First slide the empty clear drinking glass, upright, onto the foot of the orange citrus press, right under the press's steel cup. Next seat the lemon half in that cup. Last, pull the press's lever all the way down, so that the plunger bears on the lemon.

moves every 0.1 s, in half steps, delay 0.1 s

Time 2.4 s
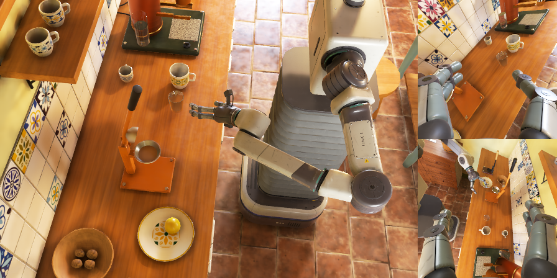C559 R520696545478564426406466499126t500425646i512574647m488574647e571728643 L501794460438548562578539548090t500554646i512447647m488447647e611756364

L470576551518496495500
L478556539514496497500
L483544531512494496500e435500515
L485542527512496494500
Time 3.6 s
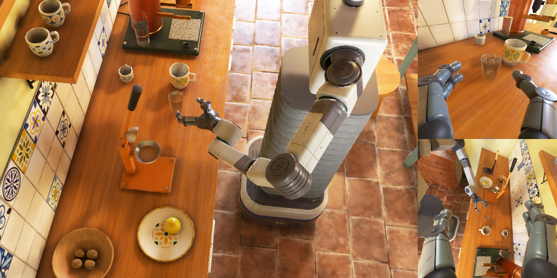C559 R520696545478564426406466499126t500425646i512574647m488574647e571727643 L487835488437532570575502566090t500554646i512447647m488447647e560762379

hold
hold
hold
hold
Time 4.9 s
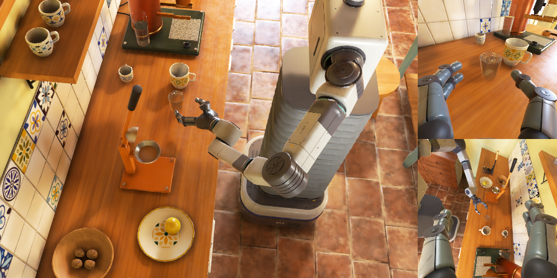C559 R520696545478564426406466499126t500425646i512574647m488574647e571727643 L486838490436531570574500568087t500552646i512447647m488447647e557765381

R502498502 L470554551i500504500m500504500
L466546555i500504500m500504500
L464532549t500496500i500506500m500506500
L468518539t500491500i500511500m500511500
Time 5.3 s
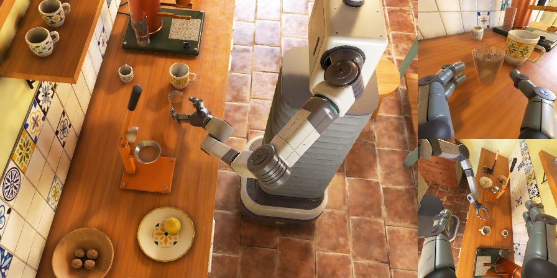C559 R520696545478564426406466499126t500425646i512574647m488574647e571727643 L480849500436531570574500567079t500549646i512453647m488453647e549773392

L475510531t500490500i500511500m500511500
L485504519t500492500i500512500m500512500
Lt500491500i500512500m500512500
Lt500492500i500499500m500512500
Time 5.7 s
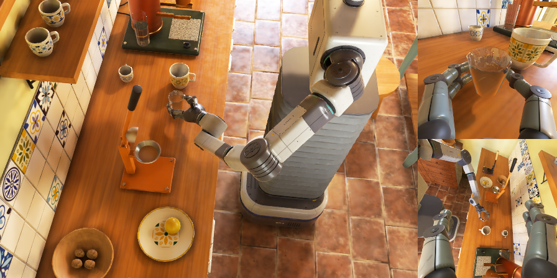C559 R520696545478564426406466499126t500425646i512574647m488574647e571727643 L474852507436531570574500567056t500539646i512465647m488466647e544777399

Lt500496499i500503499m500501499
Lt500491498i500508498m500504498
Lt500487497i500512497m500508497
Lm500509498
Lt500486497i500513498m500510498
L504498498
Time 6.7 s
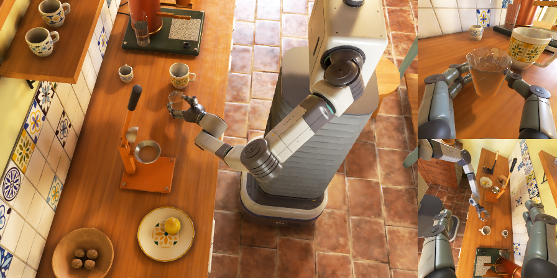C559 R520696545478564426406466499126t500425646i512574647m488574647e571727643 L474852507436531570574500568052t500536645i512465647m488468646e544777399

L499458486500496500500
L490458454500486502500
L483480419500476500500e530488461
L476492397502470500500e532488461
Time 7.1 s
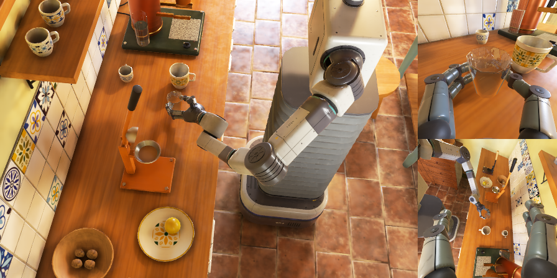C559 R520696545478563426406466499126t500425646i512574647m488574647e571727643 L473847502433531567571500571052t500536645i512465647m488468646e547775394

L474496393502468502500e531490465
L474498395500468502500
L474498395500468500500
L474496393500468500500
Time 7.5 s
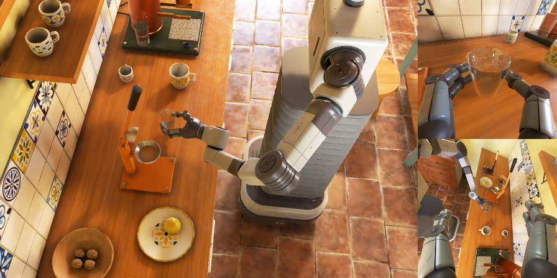C559 R520696545478564426406466499126t500425646i512574647m488574647e571728643 L466847477418531548551500586052t500536645i512465647m488468646e554772386

L478496401500470500500
L481498419500474500500
L486498443500482502500
L495496470500490502500
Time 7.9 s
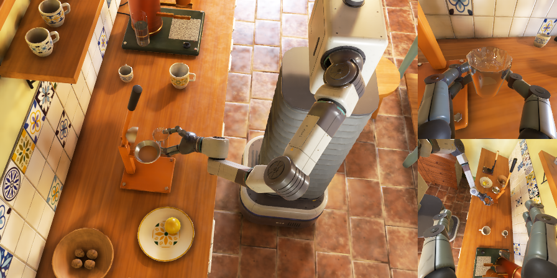C559 R520696545478564426406466499126t500425646i512574647m488574647e571728643 L461847459411531533534500594052t500536645i512465647m488468646e560771381

L500496490
hold
hold
hold
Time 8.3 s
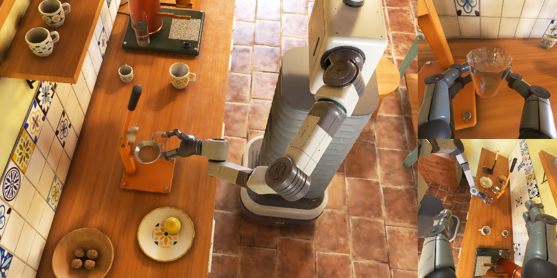C559 R520696545478564426406466499126t500425646i512574647m488574647e571728643 L460847455409531529530500595052t500536645i512465647m488468646e561771381

hold
L502496504
hold
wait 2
L497496478
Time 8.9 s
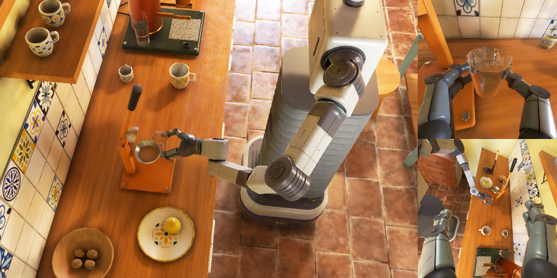C559 R520696545478564426406466499126t500425646i512574647m488574647e571728643 L460847455409531529530500595052t500536645i512465647m488468646e560771381

L490496452e506484490
L483498429
L479498421
L477498417
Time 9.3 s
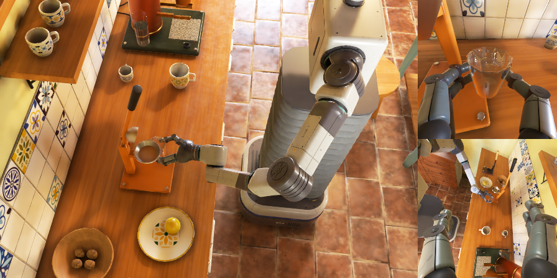C559 R520696545478564426406466499126t500425646i512574647m488574647e571727643 L458847447409531529530500595052t500536645i512465647m488468646e562768379

L479498425
L486506445
L495514472t500490499i500510499m500508499
L500510490t500497500i500503500m500503500
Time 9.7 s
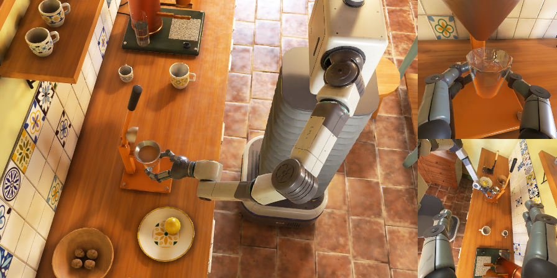C559 R520696545478564426406466499126t500425646i512574647m488574647e571728643 L454847432409530529530500595052t500536645i512465647m488468646e564766377

L500502498t500501500i500499500m500499500
Lt500501500i500499500m500499500
Lt500501500i500498500m500498500
Lt500501500m500498500
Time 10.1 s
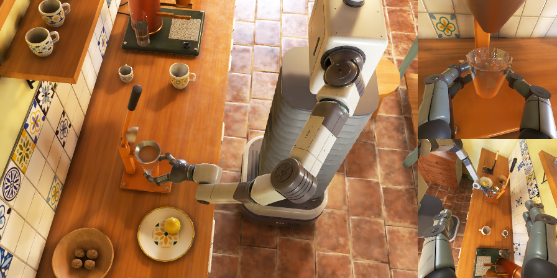C559 R520696545478564426406466499126t500425646i512574647m488574647e571727643 L453849430409531529530500595056t500538645i512463647m488466647e564766377

hold
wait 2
L524488495t500505500i500495500m500493500
L549482488t500510500i500490500m500488500
L573474477t500508500
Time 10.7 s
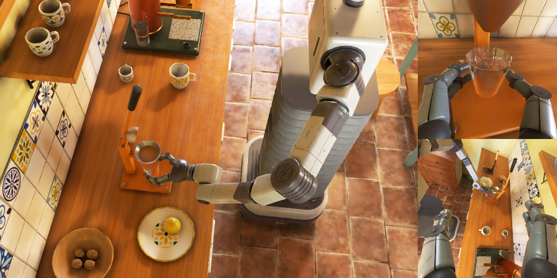C559 R520696545478564426406466499126t500425646i512574647m488574647e571728643 L453850430409531529530500595058t500539645i512463647m488465647e565766377

L587468469500500498500
L590466458496500494500
L584468445494498490500t500497500i500502500m500503500
L563474432493494482500i500501500m500502500
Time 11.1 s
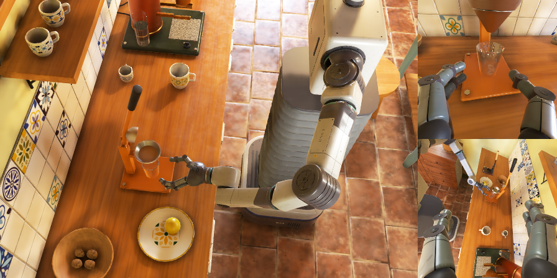C559 R520696545478564426406466499126t500425646i512574647m488574647e571728643 L469844424410532528530500596077t500547645i512453647m488454647e579758368

L543480420489492474500t500493500i500505500m500505500
L524484413487492469500t500499500i500503500m500502500
L509488418487492469500t500495500i500504500m500504500
L505490434489494476500t500502500i500500499m500499500
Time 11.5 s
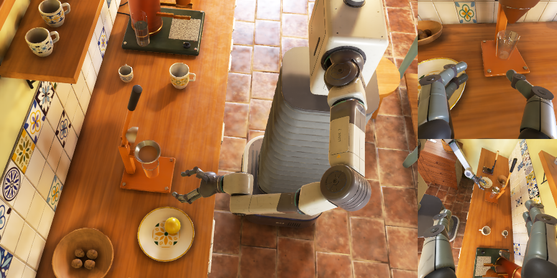C559 R520696545478564426406466499126t500425646i512574647m488574647e571728643 L481840406416550520525503597068t500543646i512457647m488457647e594749364

L504492450491494482500m500499500
L502492458493494484500i500499500
L504494460493496484500t500501500
L503494468492496488500
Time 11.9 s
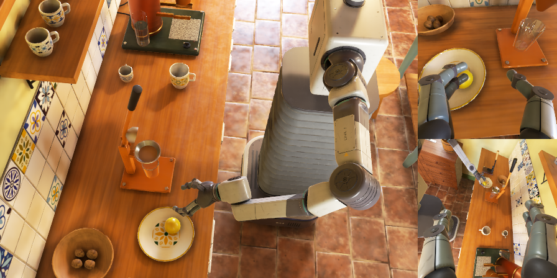C559 R520696545478564426406466499126t500425646i512574647m488574647e571728643 L481839394424564513521505598070t500544646i512457646m488457647e597745363

L503494476494496492500
L505496478496496494500
L505496478496496494500
L505496480496498494500
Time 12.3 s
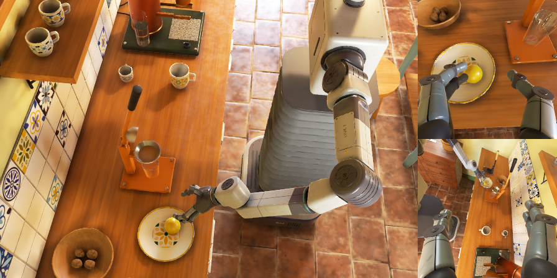C559 R520696545478564426406466499126t500425646i512574647m488574647e571728643 L482839388429570509520507598070t500544646i512457647m488457647e597741364

L505496482496498492500
L503494482496498492500
L503496484496498492500
L501494478494498492500
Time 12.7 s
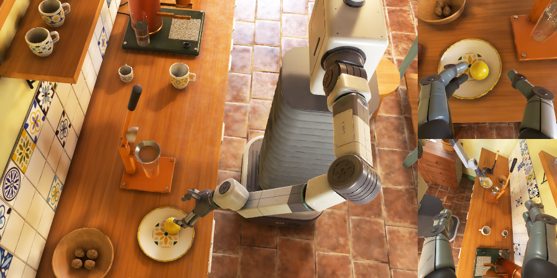C559 R520696545478564426406466499126t500425646i512574647m488574647e571728643 L482839383433574506519509598070t500544646i512457647m488457647e594736364

L503494470494496490500
L503494476494496490500
hold
L504496500
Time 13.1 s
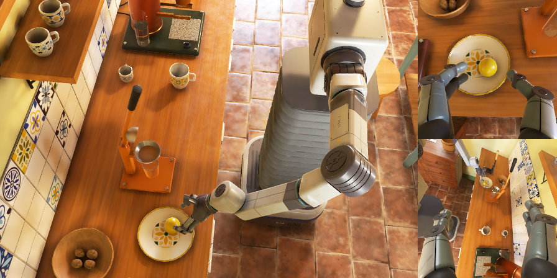C559 R520696545478564426406466499126t500425646i512574647m488574647e571728643 L482839378438578502517511598070t500544646i512457647m488457647e588728367

hold
hold
hold
L490520504t500497500i500503500m500503500
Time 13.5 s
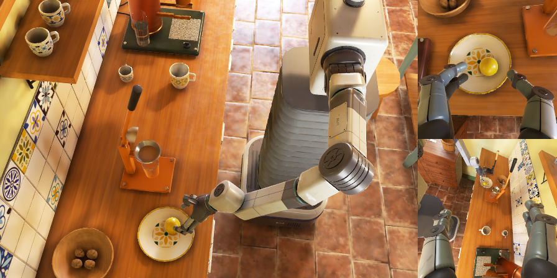C559 R520696545478564426406466499126t500425646i512574647m488574647e571728643 L482839378439579501517511598070t500544646i512457647m488457647e587727367

L478542505i500502500m500502500e468540501
L478548503t500499500e464544503
L480540503t500497500i500502500m500502500e476542501
L482536503t500491499i500507499m500507499e480540501
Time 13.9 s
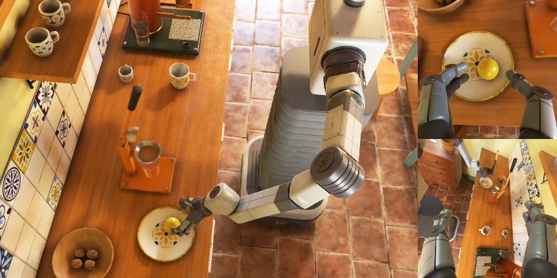C559 R520696545478564426406466499126t500425646i512574647m488574647e571728643 L478846378439579501517511598066t500542646i512458647m488459647e582733367

Re500502500 L484536501t500495500i500505500m500505500e478542503
Re500500500 L484534501t500495500i500508500m500508500e478540505
Re500498500 L488526504t500496500i500505500m500505500e482532505
L496512502t500495500i500505500m500505500e490516504
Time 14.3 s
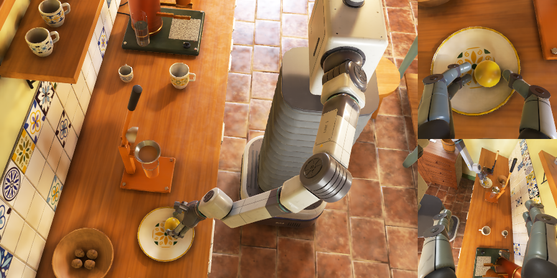C559 R520696545478564426406466499126t500425646i512574647m488574647e571728643 L474855378439579501517511598054t500536645i512465647m488465646e578742368

Lt500495500i500505500m500499500e498506500
Lm500504499
Lt500491498i500506499m500509499
Lt500487496i500509497m500514497
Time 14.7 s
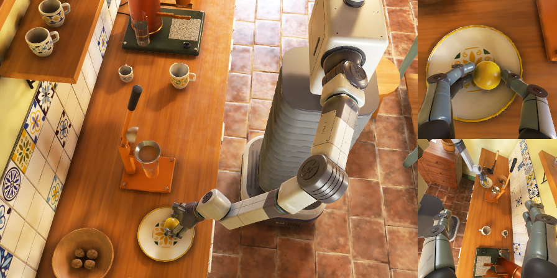C559 R520696545478564426406466499126t500425646i512574647m488574647e571728643 L473856378439579501517511598046t500532645i512471647m488466646e577744368

hold
Lt500486496i500508498m500516497
L502488506t500486497i500506499
Re500500500 L502468510500502500500t500487497e492470504
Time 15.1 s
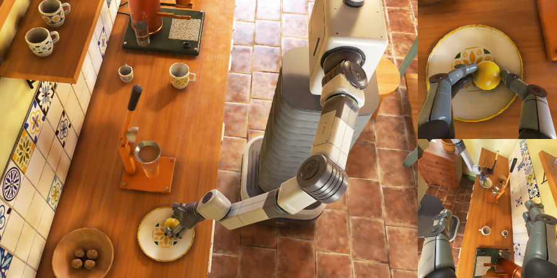C559 R520696545478564426406466499126t500425646i512574647m488574647e571727643 L473857378439579501517512598041t500530645i512475645m488468646e577744368

L499448516e490450508
L499428526500506500500t500488497i500505499m500514497e492432510
L501416536500510500500t500489498m500514498e493422514
L504410548500516500500i500504500m500513498
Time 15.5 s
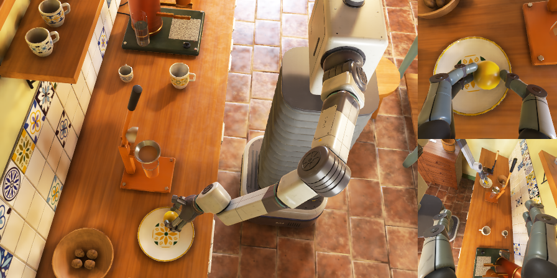C559 R520696545478564426406466499126t500425646i512574647m488574647e571727644 L473846382439579504520511597041t500530645i512475645m488468646e576735369

L507412562500522500500t500489498
L505414574500528500500t500490498i500503500m500512498
L503418578500532500500t500491498i500502499m500510498
L495420584500532500500t500493498i500501499m500509498
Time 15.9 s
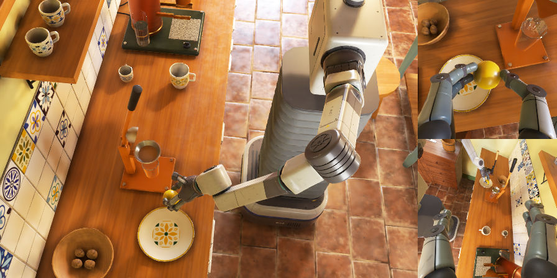C559 R520696545478564426406466499126t500425646i512574647m488574647e571727644 L473828396440579513536512593042t500530645i512475646m488468647e578720372

L484426587500532500500t500494499m500508499
L470436587500530498500i500501500
L460444586502530498500t500493498m500510498
L457456576502526500500t500492498i500502500m500511498
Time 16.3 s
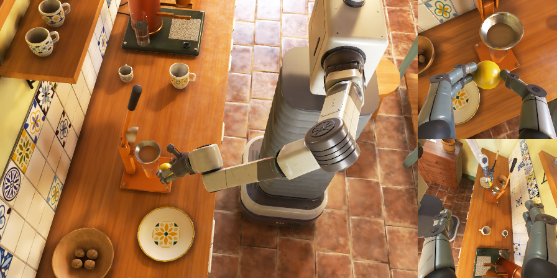C559 R520696545478564426406466499126t500425646i512574647m488574647e571727643 L469814414445579527556511582043t500531645i512474646m488467647e576713375

L466470557500518500500t500491498i500503499m500512498
L479480535500510502500
hold
hold
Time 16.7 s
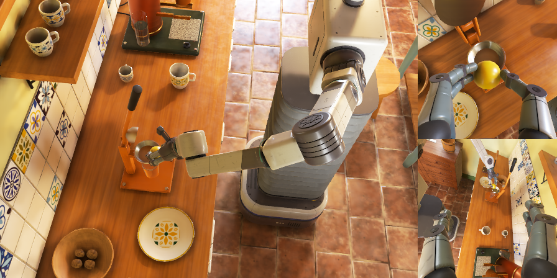C559 R520696545478564426406466499126t500425646i512574647m488574647e571727643 L462809425448579533565511575042t500530645i512475646m488468647e569712379

hold
hold
hold
Lt500492498i500501500m500511498
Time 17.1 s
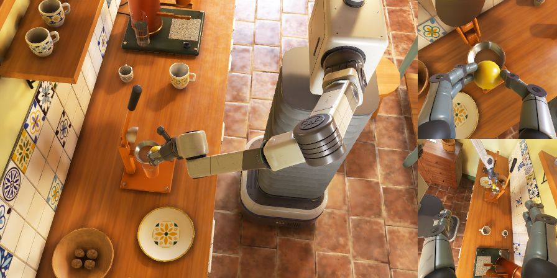C559 R520696545478564426406466499126t500425646i512574647m488574647e571727644 L462809424448579533565511575042t500530645i512475646m488468647e569712379

L500496500
hold
hold
L502498504
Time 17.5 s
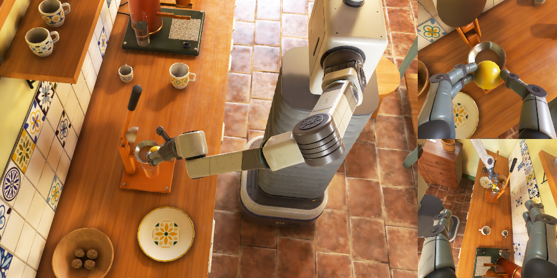C559 R520696545478564426406466499126t500425646i512574647m488574647e571727643 L462809424448579533565511575042t500530645i512474646m488468647e569713379

L483500515
L465506527
L461516530
L467522525
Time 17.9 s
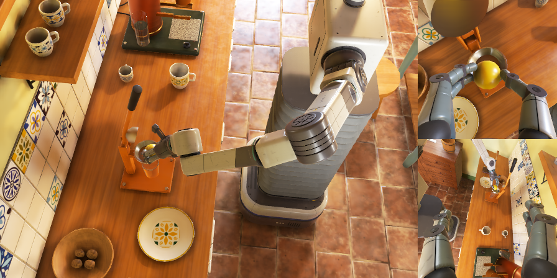C559 R520696545478564426406466499126t500425646i512574647m488574647e571727643 L457810428448579533565511575042t500530645i512474646m488468647e564713381

L481524515500500500500
L496522506t500494499m500508499
L502512502t500498500i500501500m500503500
L504498500t500501500i500499500m500499500
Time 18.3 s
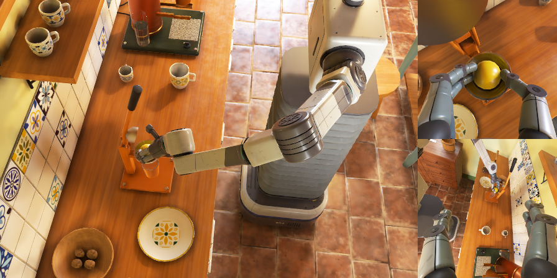C559 R520696545478564426406466499126t500425646i512574647m488574647e571727644 L453816430448579533565511575042t500531645i512474646m488468647e558717383

Lt500502500i500498500m500498500
Lt500502500i500497500m500497500
L502498502t500503500i500497500m500497500
Lt500505500i500496500m500495500
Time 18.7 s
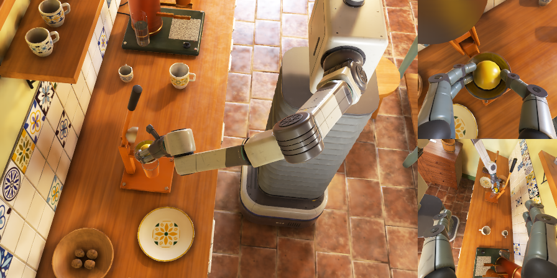C559 R520696545478564426406466499126t500425646i512574647m488574647e571727644 L453816430448579533565511575044t500531645i512473646m488467647e558718383

Lt500506500m500494500
L504490500t500507500m500493500
L512470496t500508500m500492500
L522446491t500507501m500492501
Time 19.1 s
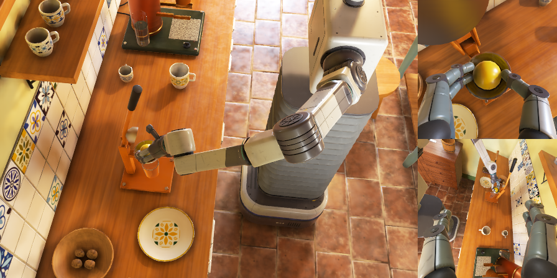C559 R520696545478564426406466499126t500425646i512574647m488574647e571727643 L453815430448579533565511575051t500534645i512469646m488464647e558717383

L537422479t500502500i500498500m500499500e550448492
L547408474500496500500t500496501i500501501m500505500
L543394480502490502500t500495500m500510499
L532388491504486502500t500495500m500505500
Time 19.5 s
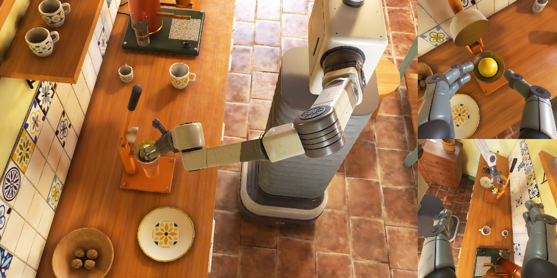C559 R520696545478564426406466499126t500425646i512574647m488574647e571727644 L460798426447578532563511576054t500537646i512469647m488463647e569708381

L518384501506480502500t500495500i500501500m500505500
L510384508508476502500i500503499m500502500
L510384510508474504500t500499500i500501500m500501500e544422548
L510380510508474504500t500499500m500502500e546424554
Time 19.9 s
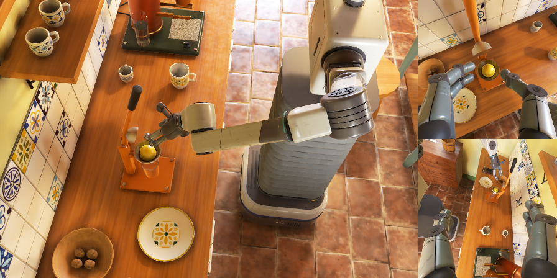C559 R520696545478564426406466499126t500425646i512574647m488574647e571727643 L464775426441575528551509586045t500531646i512471646m488468647e581693385

L510378510506474504500i500499500e546440546
L512384510506474504500e543460534
L510382508508474506500e543466530
L508384508508474504500e535472527
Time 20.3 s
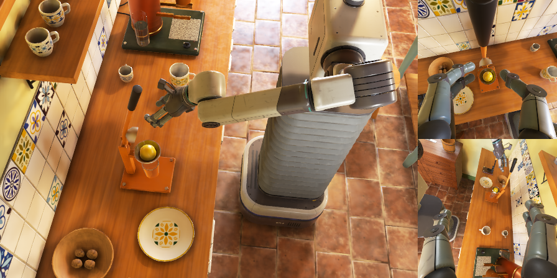C559 R520696545478564426406466499126t500425646i512574647m488574647e571727643 L465753427434572520535506593044t500531646i512470647m488470647e591680394

L500382510508472504500e525474529
L486404511508474504500t500499500e503482526
L459460512506482504500t500495499i500503499m500503499e463496517
L435514513504488502500t500499500i500501500m500501500e430512503
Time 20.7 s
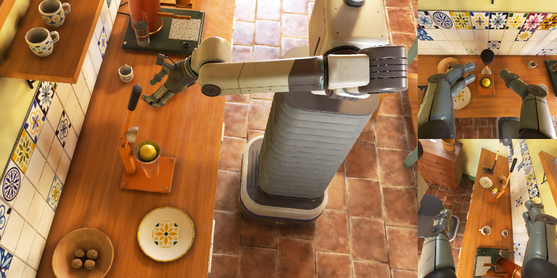C559 R520696545478564426406466499126t500425646i512574647m488574647e571727643 L463729429428569510515501599043t500530645i512470646m488470647e597675400

L426546509t500495499i500504500m500504500e414528489
L434554505t500498500i500502500m500502500e421538481
L450548504t500492500i500507500m500507500e437538481
L468534503t500489500i500511500m500511500e454528490
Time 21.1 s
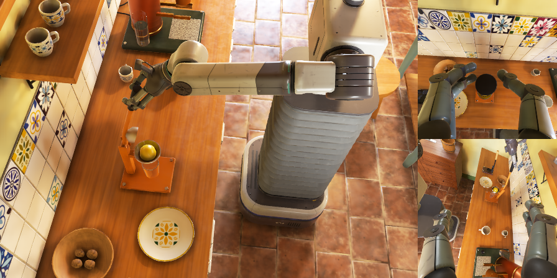C559 R519696545478564426406466499126t500425646i512574647m488574647e571727643 L448739431428569508511500599035t500526645i512473646m488473646e581680399

L488514502t500489500i500511500m500511500e476514497
Lt500494500i500511500m500511500e488506500
Lt500496500i500504500m500505500
Lt500497500i500504500m500505500
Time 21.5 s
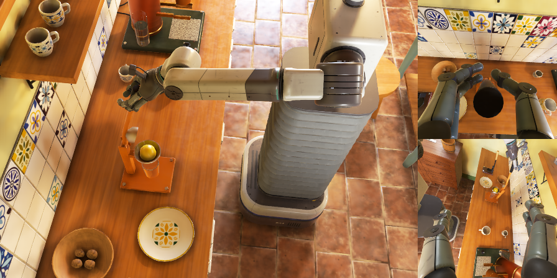C559 R520696545478564426406466499126t500425646i512574647m488574647e571727644 L445742431427568508511500599012t500515645i512486646m488486647e576684397

Lt500494498i500504498m500504498
Lt500487494i500510496m500510496
L520502499t500484492i500512495m500513494e508506488
L544506498500500498500t500490495i500508497m500510496e525514469
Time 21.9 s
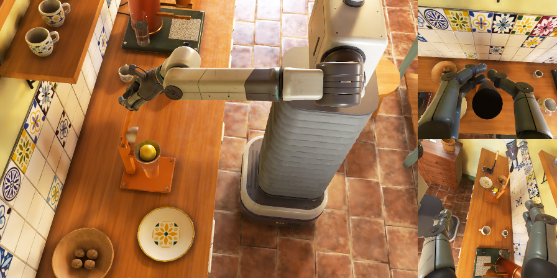C559 R520696545478564426406466499126t500425646i512574647m488574647e571727643 L445742431427568508511500599000t500505641i512493644m488491645e575684397

L574516495498500496500t500495499i500505499e544520456
L594524490498500494500t500510505i500494503m500495503
L603536488500500494500t500510505
L601544488500500492500
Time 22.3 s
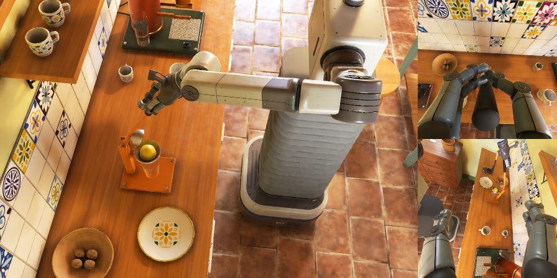C559 R520696545478564426406466499126t500425646i512574647m488574647e572727644 L460747429429570508511500599000t500506643i512493645m488493645e585687389

L594558490498500492500m500497501
L586564491498500492500
L580570491498500492500e544500496
L576578491498500492500
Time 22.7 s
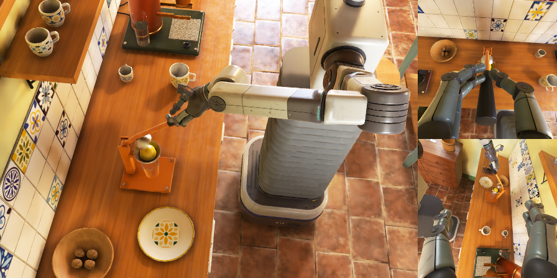C559 R520696545478564426406466499126t500425646i512574647m488574647e571727643 L480760427433573508511500599006t500512645i512489646m488488647e599689384

L570582493498500492500e524510491
L564588495500500492500e511516486
L550584496500500494500e494504498
L540578496498500494500m500501500e482500499
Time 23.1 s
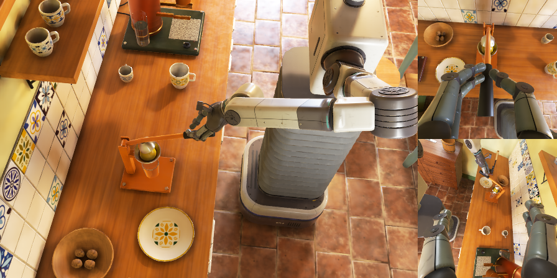C559 R520696545478564426406466499126t500425646i512574647m488574647e571727643 L493778425436577508511499599006t500512645i512489646m488488647e605690383

L526556499e482512491
L516534501e489518486
L510520500m500502500e492514490
L508514500
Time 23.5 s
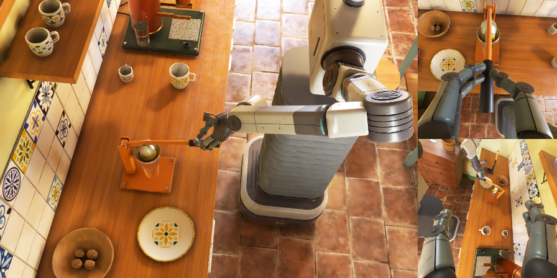C559 R520696545478564426406466499126t500425646i512574647m488574647e571727643 L498789425438578507512500599006t500512645i512489646m488488647e603692382

L510516500500500498500
L508516502m500504499
L508518504
L508520504m500507498
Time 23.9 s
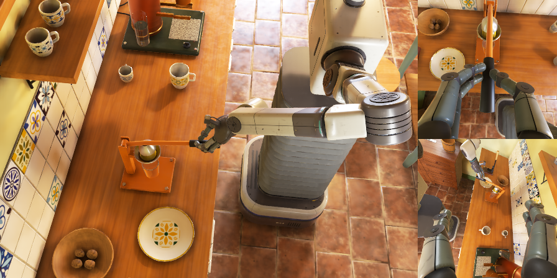C559 R520696545478564426406466499126t500425646i512574647m488574647e571727643 L499792424438578507512500599008t500512645i512489646m488485648e602693381

L510524502
L510526500m500510497
L512532498m500509497
L512534498t500497499i500503499m500510496
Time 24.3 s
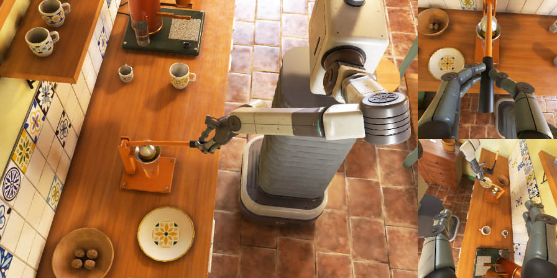C559 R520696545478563426406466499126t500425646i512574647m488574647e571727643 L500795425438578507511500599009t500512645i512489646m488483649e601693381

L504510502500500498500t500493497i500505498m500510496
Lm500508497
Lt500497499i500502499m500506498
Li500500501
